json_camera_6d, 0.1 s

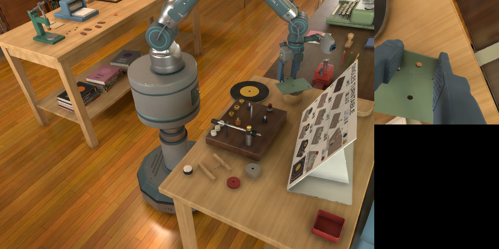R 461 -207 1455, 10 77 63, 97 -21 10, 43. Base. Camera 876, -10 -77 -63
{"arm": {"position": [0.461, -0.207, 1.455], "rotation": [-0.213, -0.607, 0.766, 0.972, -0.209, 0.105], "gripper": 0.043}, "base": [0.000, 0.000, 0.000]}

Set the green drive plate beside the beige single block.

{"arm": {"position": [0.462, -0.194, 1.465], "rotation": [-0.221, -0.605, 0.764, 0.970, -0.220, 0.106], "gripper": 0.033}, "base": [0.000, 0.000, 0.000]}
